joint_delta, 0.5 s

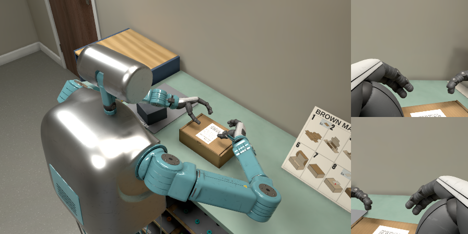R joints 67 49 -86 99 36 -7 94, 540 -81 133, 4 83 -55, 99 6 16, 63, tips 12 8 124, 21 85 125, 4 85 125. L joints 51 41 -67 104 23 -23 97, 535 37 133, 12 -83 -55, -99 -3 -16, 62, tips 12 -8 124, 21 -86 125, 4 -85 125. Torso joints 347. Base. Camera -326 -693 1146, 51 54 -67, 73 -69 0

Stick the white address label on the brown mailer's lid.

R685650273471428758585499t503501501i501500500m500500501 L582725396546599719441499t502500500i500500500m500500500 B500500500
